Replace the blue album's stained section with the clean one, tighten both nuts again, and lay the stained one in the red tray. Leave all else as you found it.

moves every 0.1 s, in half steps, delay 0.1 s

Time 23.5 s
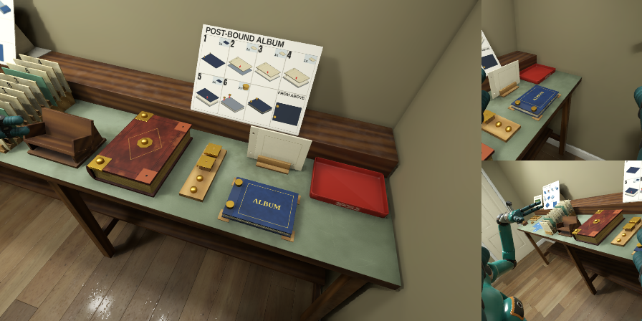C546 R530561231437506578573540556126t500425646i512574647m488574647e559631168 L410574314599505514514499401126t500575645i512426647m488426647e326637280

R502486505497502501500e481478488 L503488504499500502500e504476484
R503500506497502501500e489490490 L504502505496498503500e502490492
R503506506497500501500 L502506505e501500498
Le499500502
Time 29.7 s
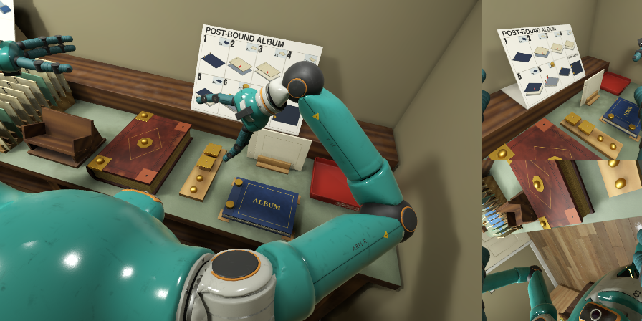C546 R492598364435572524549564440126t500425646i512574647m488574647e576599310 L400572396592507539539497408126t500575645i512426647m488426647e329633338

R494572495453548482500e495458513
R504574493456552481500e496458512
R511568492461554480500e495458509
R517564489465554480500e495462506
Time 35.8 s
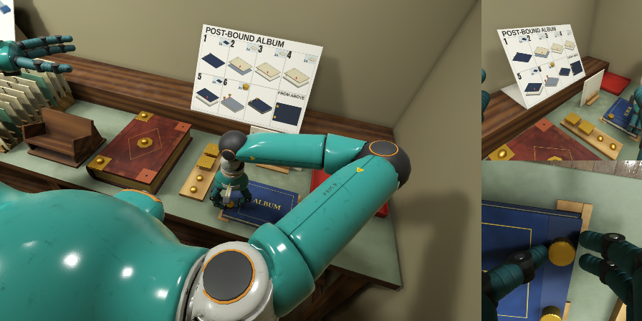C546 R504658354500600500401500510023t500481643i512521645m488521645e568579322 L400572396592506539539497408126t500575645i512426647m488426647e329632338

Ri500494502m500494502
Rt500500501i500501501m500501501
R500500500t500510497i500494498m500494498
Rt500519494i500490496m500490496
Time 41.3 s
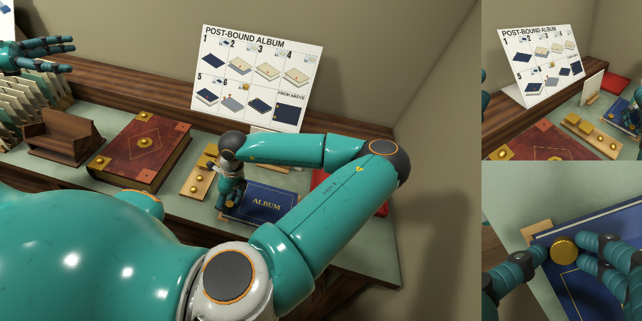C546 R503658354500600500565500576026t500478645i512520646m488521646e567578323 L400572396592506539539497408126t500575645i512426647m488426647e329632338

R499500502502610501500
R500500500502612501500e500500500
R500500500500612500500
R499500502500612500500
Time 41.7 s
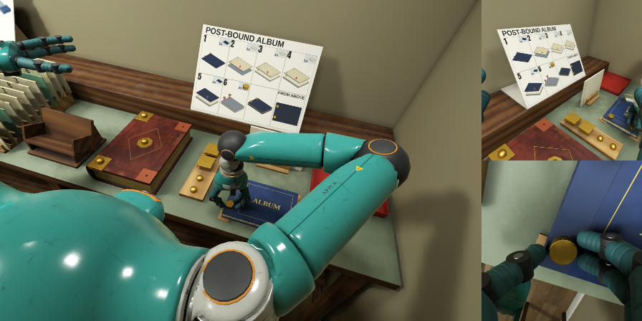C546 R503658354501600500600499504027t500477645i512521646m488522646e567578323 L400572396592506539539497408126t500575645i512426647m488426647e329633338

R500500500500612500500e497498501
R500500500501610498500
R502500501501612498500
R502502501502612501500
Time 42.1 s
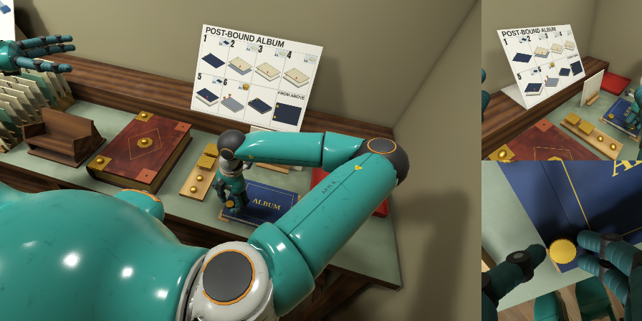C546 R503658354501600499563499422027t500477645i512522646m488522646e567578323 L400572396592506539539497408126t500575645i512426647m488426647e329632338

R502498501502612501500e501498498
R500498500500612500500
R500500500500612500500
R500500500500612500500t500504500i500496500m500497500e501500498
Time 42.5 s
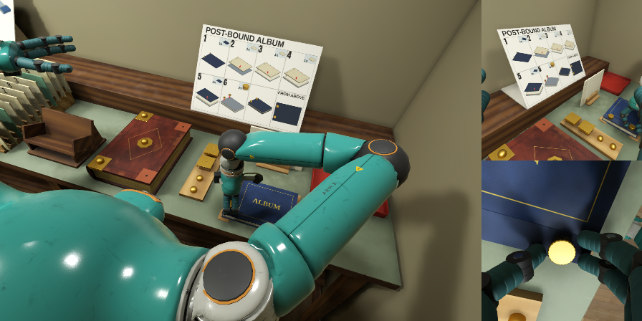C546 R503657354501600499494499400027t500477645i512522646m488522646e567578323 L400572396592506539539497408126t500575645i512426647m488426647e329633338

R502500501500610500500m500491500
R500500500501610498500t500504500i500495500
R501502498501612498500t500502500i500495500m500496500e500498500
R501500498502604501500t500499500i500495500m500501500
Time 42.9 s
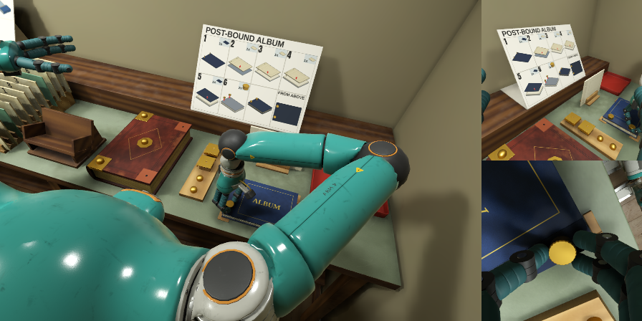C546 R503658354501600499423500437020t500480645i512518646m488516646e567579323 L400572396592506539539497408126t500575645i512426647m488426647e329632338

R501500498502566501500t500501500i500498500m500499500
R500500500500520500500t500505498i500498499m500495498
R499500502498460499500t500511496i500496498m500491497
R499500502498412499500
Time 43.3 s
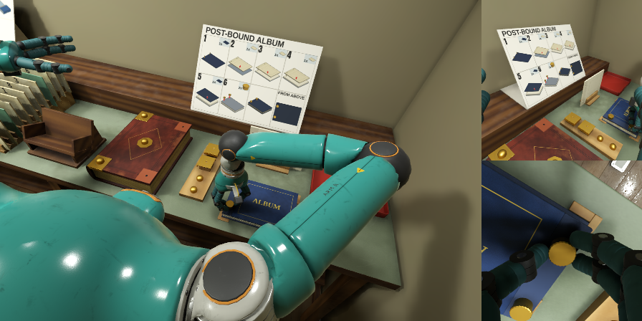C546 R503658354500600500406500467018t500480645i512515646m488516646e568579322 L400572396592506539539497408126t500575645i512426647m488426647e329632338

R500500500499392502500t500509497i500494498e500496500
R498500499499390502500
R498498499500390500500t500510497m500492498
R497498501500388500500t500511496i500493497m500491497
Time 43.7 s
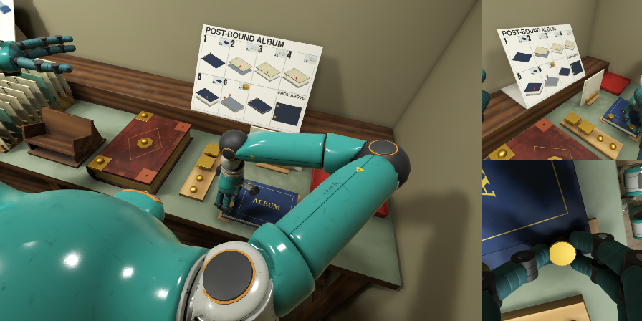C546 R503658354500600499456499410016t500481645i512515646m488515646e568578323 L400572396592506539539497408126t500575645i512426647m488426647e329633338

R497500501500386500500t500512496e496496503
R498500499500388500500i500492497m500491497
R498500499500388500500
R498500499498388499500
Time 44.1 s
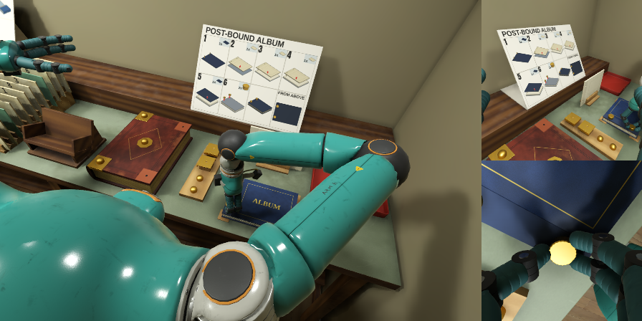C546 R503658354501600500538500407016t500482645i512515646m488515646e567578323 L400572396592506539539498408126t500575645i512426647m488426647e329632338

R498498499498388499500e499494502
R498500499500388500500
R499500497499388502500
R499500497499390502500
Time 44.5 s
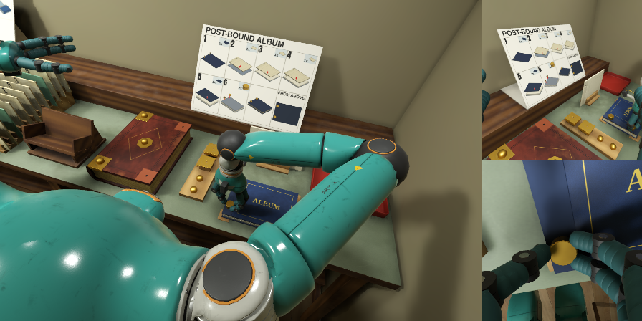C546 R503658354501600500594499466015t500483645i512515646m488515646e567578323 L400572396592506539539497408126t500575645i512426647m488426647e329633338

R499500497500388500500e500494500
R499498497500388500500
R500500500498388499500
R500500500498388499500m500489496
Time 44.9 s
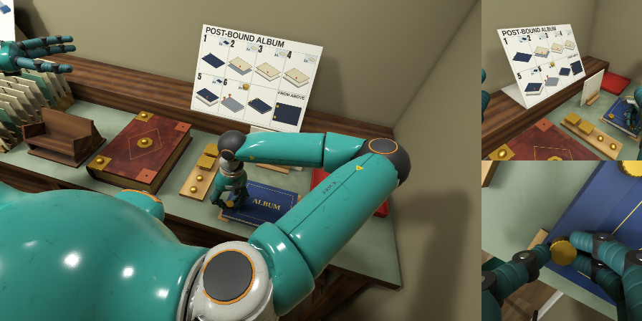C546 R503658354501600500589499546016t500483645i512515646m488515646e567578323 L400572396592506539539497408126t500575645i512426647m488426647e329633338

R500500500500388500500e499496497
R500500500500388500500
R500500500500388500500
R500500500497388501500
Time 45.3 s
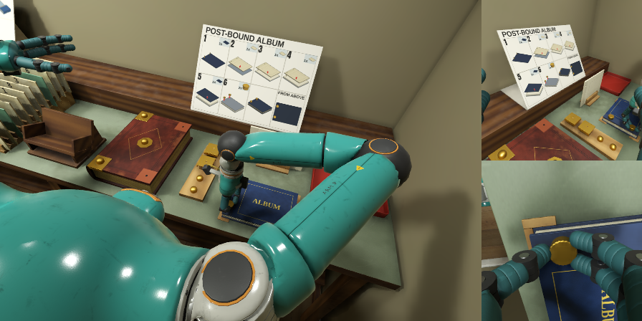C546 R503658354501600500525499597016t500482645i512515646m488515646e567577323 L400572395592506539539498408126t500575645i512426647m488426647e329632338

R502498501497388501500e500496500
R502500501500388500500
R500500500500388500500
R500500500500396500500
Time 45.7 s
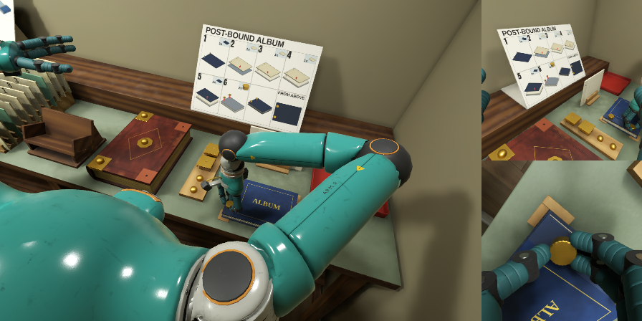C546 R503657354500600500445500584015t500482645i512515646m488515646e567577322 L400572396592506539539497408126t500575645i512426647m488426647e329633338

R500500500500434500500
hold
hold
hold
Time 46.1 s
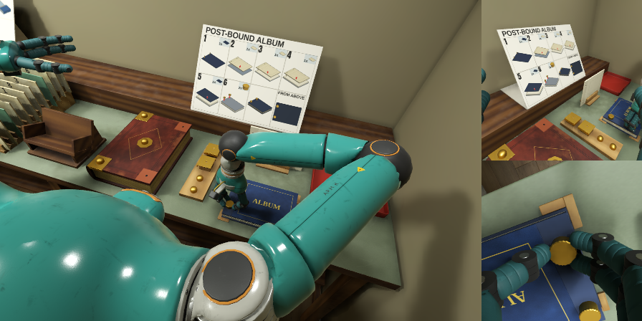C546 R503657354500600500417500556015t500482645i512515646m488515646e568578322 L400572396592506539539497408126t500575645i512426647m488426647e329632338

R500500500500498500500t500506498i500496499m500495498
R500500500500504500500t500499500i500499500m500499500e497492501
R500500500500544500500t500498500i500502500m500502500e497492501
R500500500500588500500t500497500i500503500m500503500
R500500500500608500500t500497500i500504500m500504500
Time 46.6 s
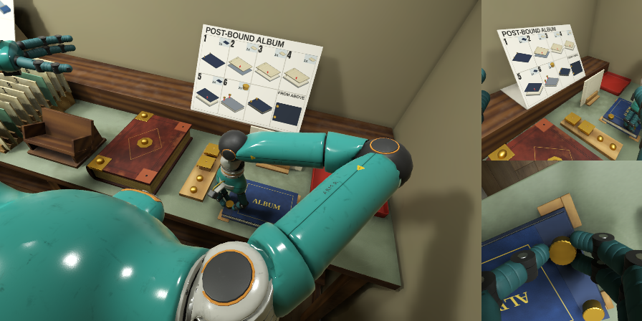C546 R503657354500600500425500566018t500480645i512516646m488516647e567577322 L400572396592506539539497408126t500575645i512426647m488426647e329632338

R498500499500610500500t500497500e499500502
R498500499500612500500t500499500i500503500m500504500
R498500499502612501500i500503500
R500500500502612501500e500500500
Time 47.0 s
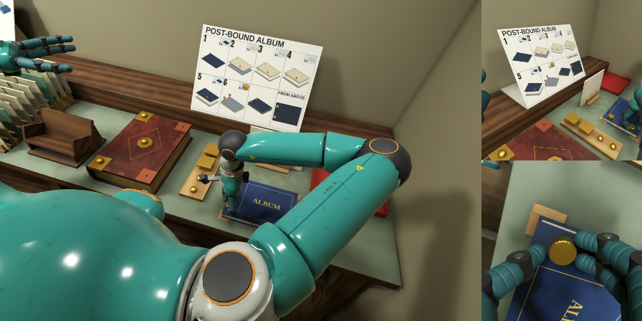C546 R503657354500600500497500600025t500477645i512519646m488520647e567577323 L400572396592506539539497408126t500575645i512426647m488426647e329632338

R500500500500612500500t500499500
R500500500500610500500
R499500502500610500500e496498503
R499500502501612498500
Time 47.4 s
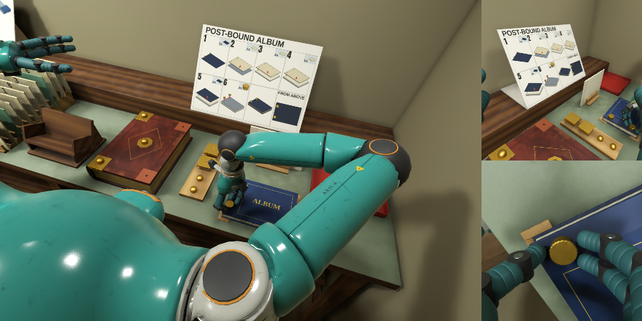C546 R503657354500600500579500562028t500477645i512522646m488522647e567578323 L400572396592506539539497408126t500575645i512426647m488426647e329632338

R500500500501612498500
R500500500502612501500
R500500500502612501500e500498500
R500500500500612500500
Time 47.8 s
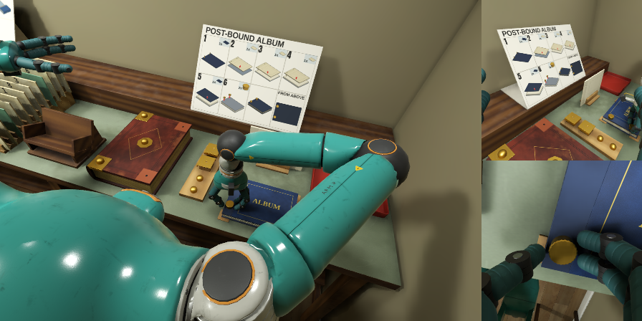C546 R503657354501600500600499494028t500477645i512522646m488522647e567578323 L400572396592506539539497408126t500575645i512426647m488426647e329632338

R499500502500610500500
R501500503500612500500e500500500
R502500501500612500500
R500500500501612498500
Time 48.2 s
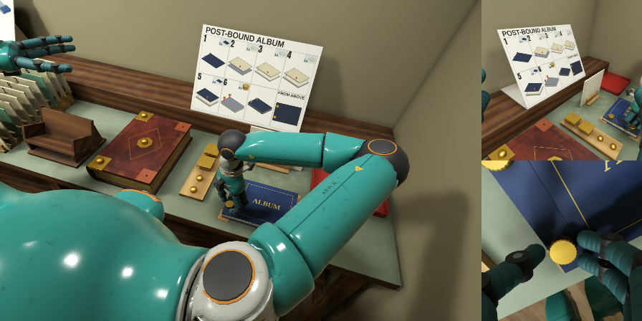C546 R503657354501600499563499422028t500477645i512522646m488522647e567578323 L400572396592506539539497408126t500575645i512426647m488426647e329632338

R501500498501612498500e500498500
R500500500502610501500
R502500501502612501500t500504500i500496500m500496500
R503500499500612500500t500505500i500495500m500495500e501500498
